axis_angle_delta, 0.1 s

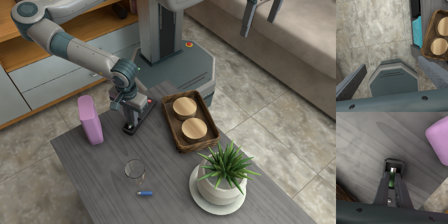R 413 -521 33, 0 0 -100, -91 -42 0, 13. L 519 -51 333, 0 0 -100, 0 -100 0, 128. Camera 944 -759 836, -48 37 -79, 60 80 1

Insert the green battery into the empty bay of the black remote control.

right position: 0.0 0.0 -0.5; rotation: -0.33 -0.94 0.02 0.1; gripper: 0.0
left rotation: -0.71 -0.70 -0.09 0.1
